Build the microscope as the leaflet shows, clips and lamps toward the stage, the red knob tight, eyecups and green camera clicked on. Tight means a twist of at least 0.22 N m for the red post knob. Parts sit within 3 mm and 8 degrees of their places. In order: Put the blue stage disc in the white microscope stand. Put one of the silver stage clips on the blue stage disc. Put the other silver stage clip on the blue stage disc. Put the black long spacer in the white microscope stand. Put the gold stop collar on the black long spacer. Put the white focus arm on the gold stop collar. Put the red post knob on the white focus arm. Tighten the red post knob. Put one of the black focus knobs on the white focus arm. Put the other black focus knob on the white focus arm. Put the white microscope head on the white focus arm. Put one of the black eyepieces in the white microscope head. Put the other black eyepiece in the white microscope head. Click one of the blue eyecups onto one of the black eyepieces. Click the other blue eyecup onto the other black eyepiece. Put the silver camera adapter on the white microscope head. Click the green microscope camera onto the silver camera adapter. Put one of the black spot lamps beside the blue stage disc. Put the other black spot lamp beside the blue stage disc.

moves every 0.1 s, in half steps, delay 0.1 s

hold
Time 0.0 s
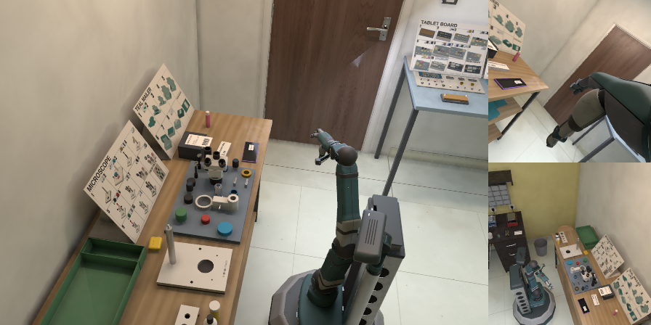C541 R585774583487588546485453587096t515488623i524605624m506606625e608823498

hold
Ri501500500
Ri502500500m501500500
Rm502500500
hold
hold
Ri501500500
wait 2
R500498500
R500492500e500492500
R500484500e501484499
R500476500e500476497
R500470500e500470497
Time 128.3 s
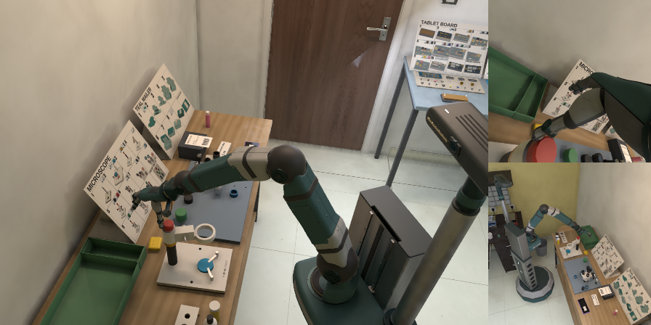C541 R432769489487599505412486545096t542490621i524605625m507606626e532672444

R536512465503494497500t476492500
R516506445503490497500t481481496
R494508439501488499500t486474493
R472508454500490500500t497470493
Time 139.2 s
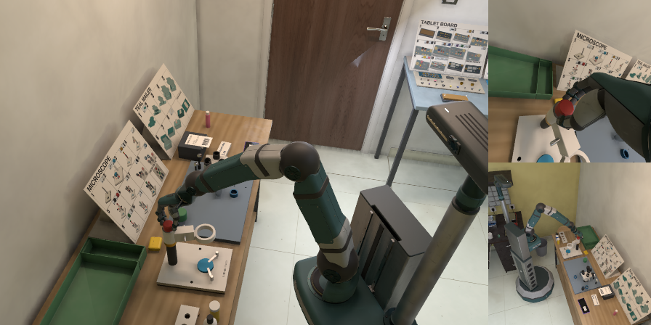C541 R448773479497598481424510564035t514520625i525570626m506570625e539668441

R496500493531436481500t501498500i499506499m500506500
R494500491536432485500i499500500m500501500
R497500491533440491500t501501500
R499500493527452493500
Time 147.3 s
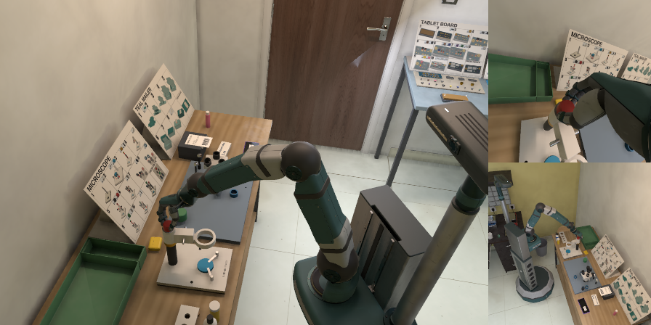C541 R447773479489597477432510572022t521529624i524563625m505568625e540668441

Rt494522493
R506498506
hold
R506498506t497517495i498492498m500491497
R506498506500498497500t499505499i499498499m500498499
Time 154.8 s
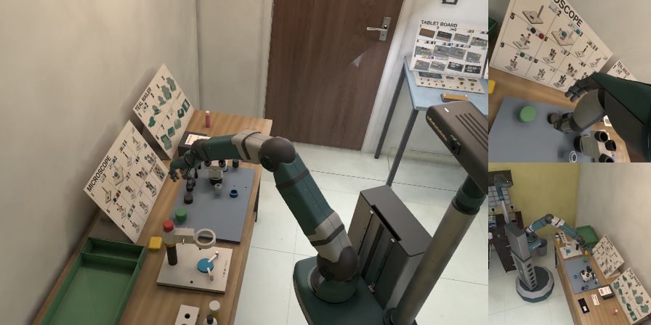C541 R453784541508600504421504562052t515513625i524581626m507580625e528688469

R508590554513494499500
R505584534508496500500
R504570516
R501554504
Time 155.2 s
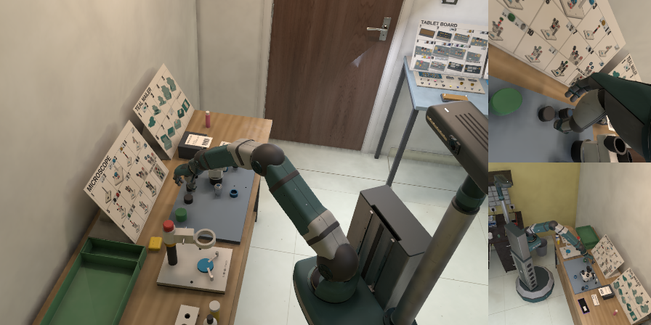C541 R454803554510599513418501558052t515513625i524581626m507580625e524701479

R500536500
R500522500
hold
R501502499
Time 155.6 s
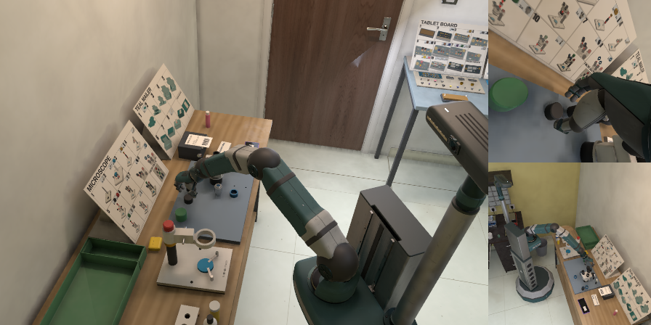C541 R455812555510598514418500558052t515513625i524581626m507580625e522706481

hold
hold
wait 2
R499502499
R497502497
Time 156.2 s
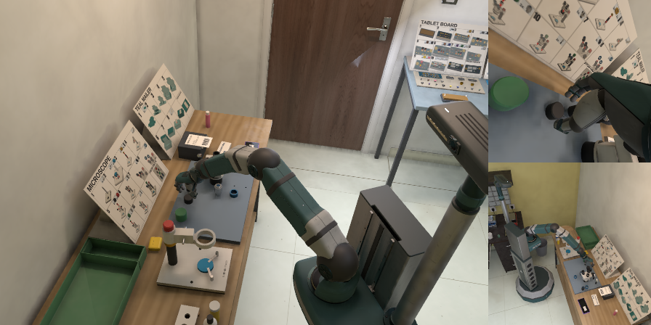C541 R455812555510598514418500558052t515513625i524581626m507580625e522706481

hold
hold
R501502499
R503518500
R503534503
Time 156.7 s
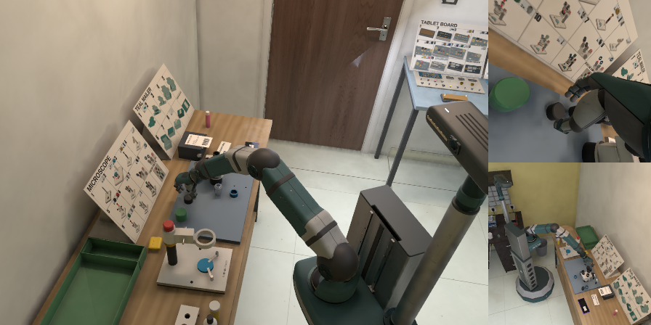C541 R454813554510599514418500558052t515513625i524581626m507580625e522707481

R500532503
R500524500
R501512499
hold
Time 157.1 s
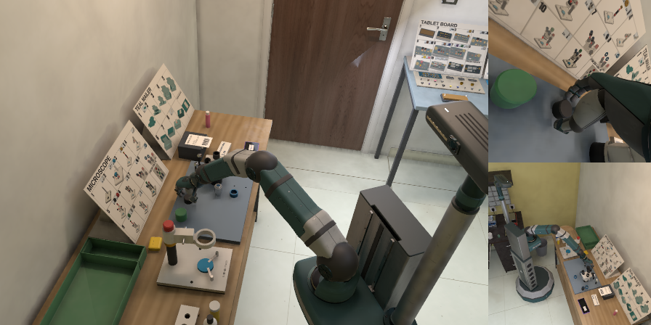C541 R455819555510599514418500558052t515513625i524581626m507580625e521711483

R500500500
hold
Rt500505500i499495500m500495500
hold
R500500500i500494500m500495500
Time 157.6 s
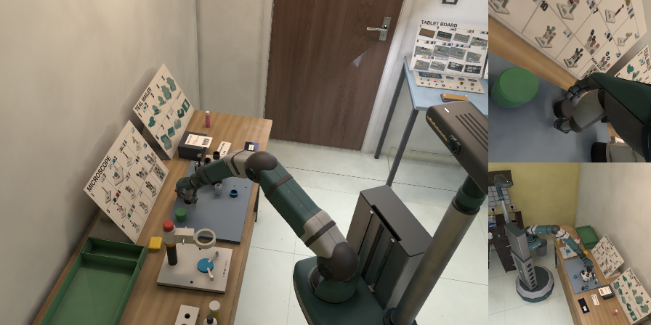C541 R455819555510598514418500558047t515515625i524578626m507578625e521711483

Rt500504500i500494500m500495500
Rt500504500i500494500m500495500
Rt500505500i500494500m500495500
Rt500505500i500494500m500495500
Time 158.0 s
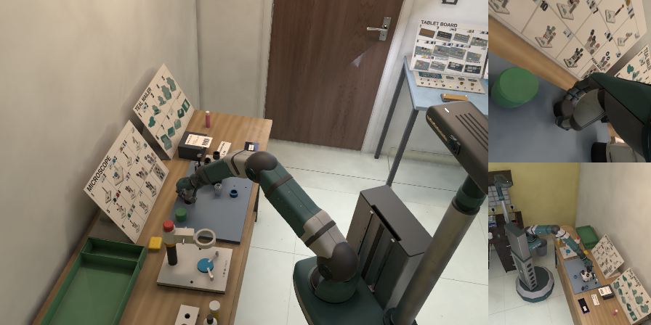C541 R455819555510599514418500558035t515521625i524570626m507571625e521711483

Rt500500499i500496500m500495500
Rt500505499i500497499m500498499
Rt501513497i499495498m500497498
Rt502521495i499492497m500494497
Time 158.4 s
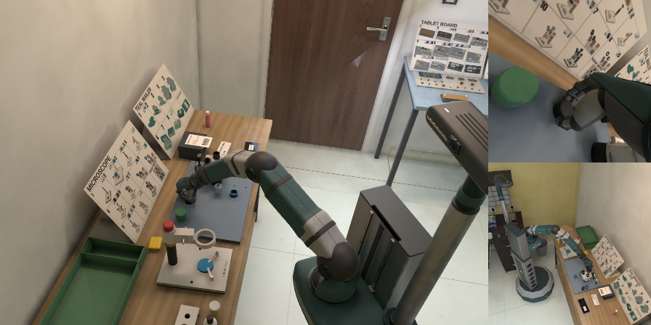C541 R455819555510599514418500558033t515520624i524568626m507569625e521711483

Ri499491497m499493497
Ri499490498m499492498
hold
R500498500
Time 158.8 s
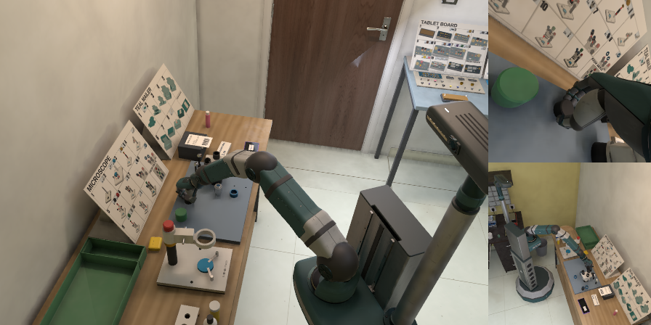C541 R455820555510599514418500558030t515523624i524569626m506568625e521711483

R500484500t501518496
R500472500
R500472500
R500482500
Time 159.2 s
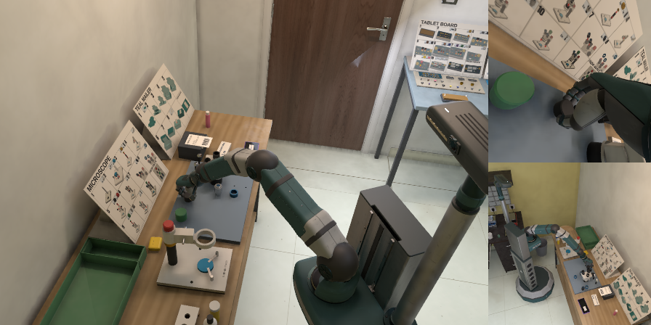C541 R455816555510598514418500558030t515523624i524569626m506568625e521709482

R500492500
hold
hold
hold
R499462487500498500500
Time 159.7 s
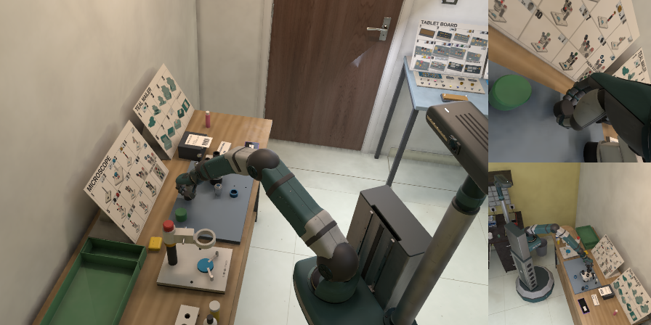C541 R455814555510599514418500558030t515523624i524569626m506568625e522708482

R496424473500494497500
R495402455499492496500
R492398440497490494500
R490398432496488493500
